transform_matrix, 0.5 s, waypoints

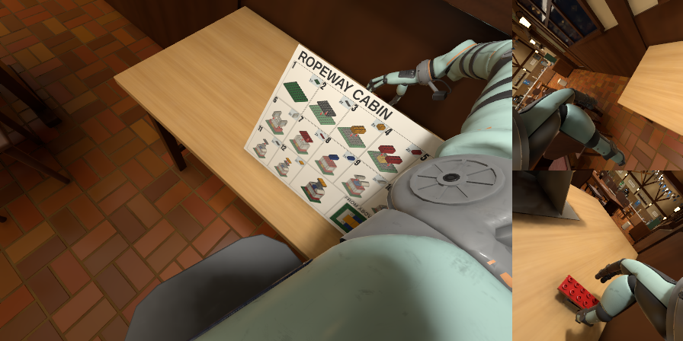R 376 -683 763, 0 0 -100, 84 54 0, 64, tips 13 2 104, 17 78 106, 3 80 105. L 468 3 1179, 0 0 -100, -100 0 0, 81, tips 13 10 103, 18 -89 104, 3 -90 105. Base. Head -30 55. Camera 159 -39 1272, 31 -29 -91, -49 -87 10
right matrix: -0.541 0.841 -0.001 0.376 0.841 0.541 0.005 -0.683 0.004 0.002 -1.000 0.763; gripper: 0.064; thumb: 0.013 0.002 0.104; index: 0.017 0.078 0.106; middle: 0.003 0.080 0.105
left matrix: 0.001 -1.000 0.001 0.468 -1.000 -0.001 0.002 0.003 -0.002 -0.001 -1.000 1.179; gripper: 0.081; thumb: 0.013 0.010 0.103; index: 0.018 -0.089 0.104; middle: 0.003 -0.090 0.105
base: 0.000 0.000 0.000
head: -0.524 0.960

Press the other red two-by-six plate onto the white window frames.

right matrix: -0.549 0.836 -0.001 0.378 0.836 0.549 0.005 -0.682 0.005 0.001 -1.000 0.738; gripper: 0.044; thumb: 0.013 0.010 0.104; index: 0.017 0.068 0.105; middle: 0.003 0.068 0.105
left matrix: 0.001 -1.000 0.001 0.468 -1.000 -0.001 0.001 0.003 -0.001 -0.001 -1.000 1.179
head: -0.522 0.959
